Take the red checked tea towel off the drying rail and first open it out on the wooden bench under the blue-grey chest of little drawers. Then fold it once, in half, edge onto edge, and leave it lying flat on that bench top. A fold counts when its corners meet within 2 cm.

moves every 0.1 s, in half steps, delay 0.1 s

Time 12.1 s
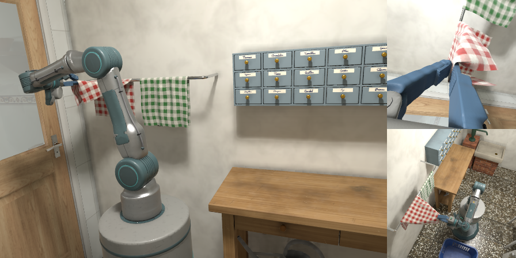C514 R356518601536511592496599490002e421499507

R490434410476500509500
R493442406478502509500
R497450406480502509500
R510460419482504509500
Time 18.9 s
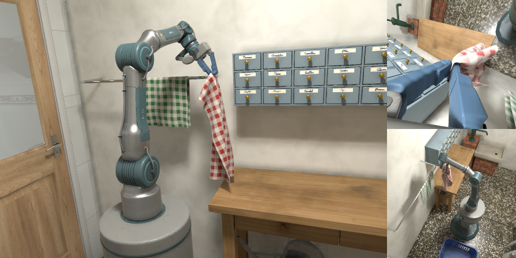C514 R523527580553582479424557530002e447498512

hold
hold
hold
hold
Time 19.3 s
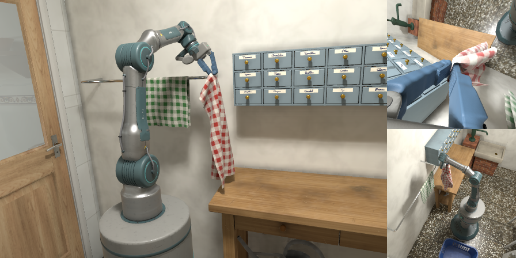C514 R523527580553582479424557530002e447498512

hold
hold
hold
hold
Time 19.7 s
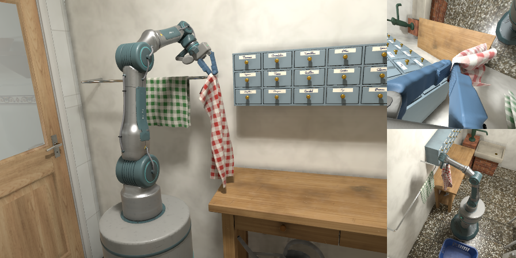C514 R523527580553582479424557530002e447498512

hold
hold
hold
hold
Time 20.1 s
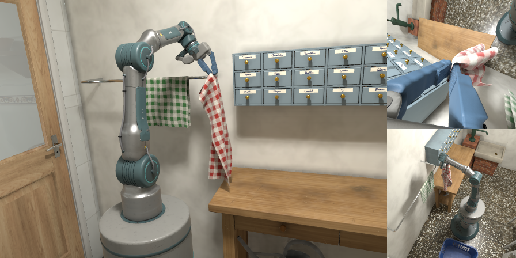C514 R523527580553582479424557530002e447498512

hold
hold
hold
hold
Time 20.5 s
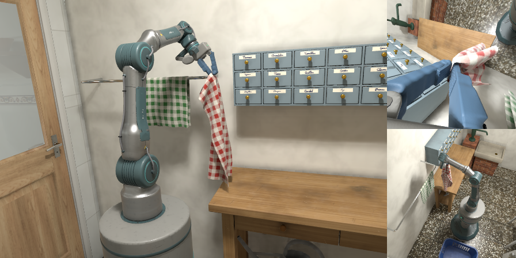C514 R523527580553582479424557530002e447498512

hold
hold
hold
hold
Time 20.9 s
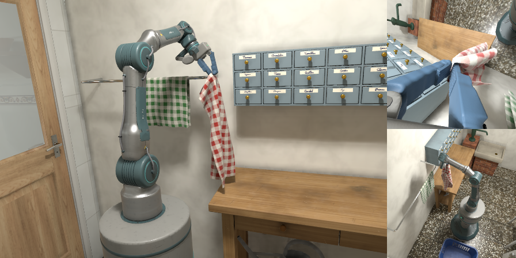C514 R523527580553582479424557530002e447498512

hold
R510502492
R525510487
R549522478
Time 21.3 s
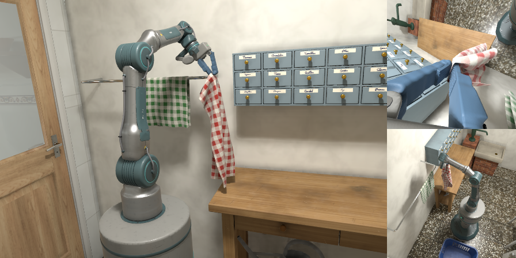C514 R523527580553582479424557530002e447498512

R571532468
R586540464500500498500
R592546461
R590552464500500498500
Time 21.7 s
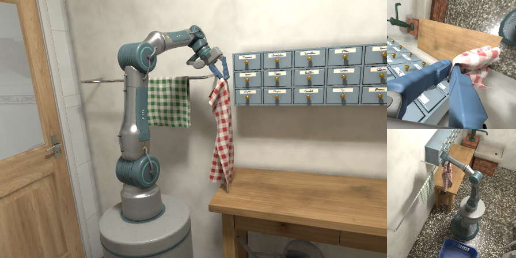C514 R538534575553582479423557530002e450498512

R588556462
R586562464
R586564464
R584568466
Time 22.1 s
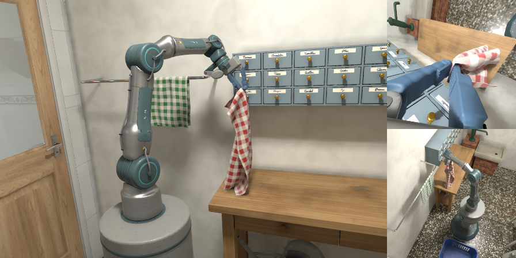C514 R557546568553582479424557530002e456499514

R582568466
R580572466
R579574468
R577576470
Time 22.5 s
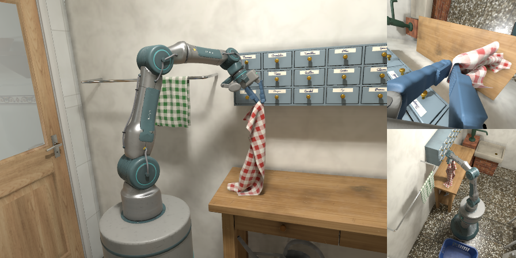C514 R575562561553582479424557530002e465501517

R575578470
R571582472
R569586473
R567588475
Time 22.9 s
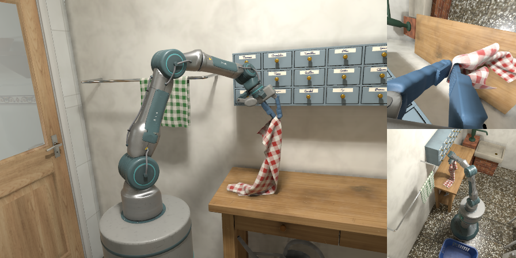C514 R591579555553582479424557531002e477506521

R567588477
R565588477
R565588475
R565588475
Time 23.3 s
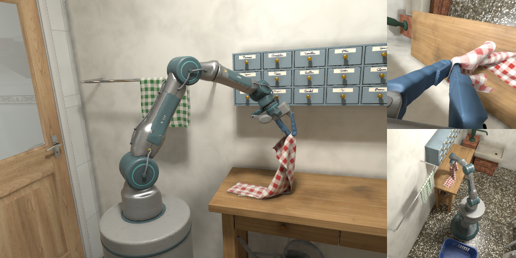C514 R605598551553582479424557531002e491513524

R567588475
R565588477
R565590475
R565590475
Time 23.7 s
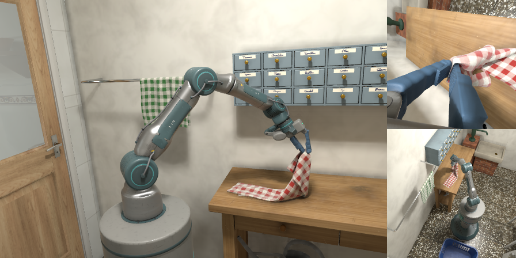C514 R620617545553582479424557531002e505524526

R565590475
R563590475
R563588475
R561584475
